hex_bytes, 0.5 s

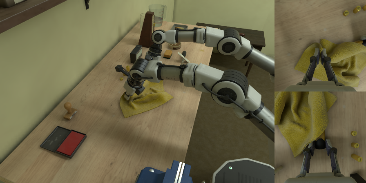R 37 660 881, -29 91 -30, -91 -16 39, 33. L -53 646 728, -27 90 35, 68 -9 73, 5. Camera 687, -1 65 76, 100 2 0

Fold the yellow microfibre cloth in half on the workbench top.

801800801800800800C4E8008087FF8008008008A8
